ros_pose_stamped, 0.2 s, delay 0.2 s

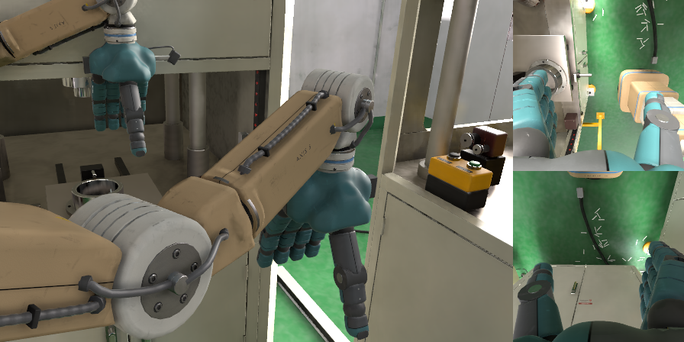R 628 35 238, 0 0 -100, 0 100 0, 156, tips 0 -96 181, 43 93 184, 14 93 184, -14 93 184, -43 93 184. L 450 512 342, 1 0 -100, 1 -100 0, 156, tips 0 97 180, 43 -93 183, 14 -93 183, -14 -93 183, -43 -93 183. Camera 289 -452 636, 40 84 -37, 91 -42 4
right_pose: {position: {x: 0.6277, y: 0.0352, z: 0.2380}, orientation: {x: -0.001, y: -1.000, z: 0.001, w: 0.002}}
right_gripper: {position: 0.1564}
right_thumb: {thumb_x: 0.0000, thumb_y: -0.0958, thumb_z: 0.1806}
right_index: {index_x: 0.0427, index_y: 0.0928, index_z: 0.1837}
right_middle: {middle_x: 0.0142, middle_y: 0.0928, middle_z: 0.1837}
right_ring: {ring_x: -0.0142, ring_y: 0.0928, ring_z: 0.1837}
right_little: {little_x: -0.0427, little_y: 0.0928, little_z: 0.1837}
left_pose: {position: {x: 0.4495, y: 0.5123, z: 0.3423}, orientation: {x: -1.000, y: -0.007, z: -0.007, w: 0.002}}
left_gripper: {position: 0.1564}
left_thumb: {thumb_x: 0.0000, thumb_y: 0.0966, thumb_z: 0.1802}
left_index: {index_x: 0.0427, index_y: -0.0933, index_z: 0.1834}
left_middle: {middle_x: 0.0142, middle_y: -0.0933, middle_z: 0.1834}
left_ring: {ring_x: -0.0142, ring_y: -0.0933, ring_z: 0.1834}
left_little: {little_x: -0.0427, little_y: -0.0933, little_z: 0.1835}

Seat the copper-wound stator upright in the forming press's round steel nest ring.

right_pose: {position: {x: 0.6278, y: 0.0365, z: 0.2382}, orientation: {x: -0.001, y: -1.000, z: 0.001, w: 0.001}}
left_pose: {position: {x: 0.5083, y: 0.5257, z: 0.3185}, orientation: {x: -0.990, y: -0.076, z: -0.107, w: 0.055}}
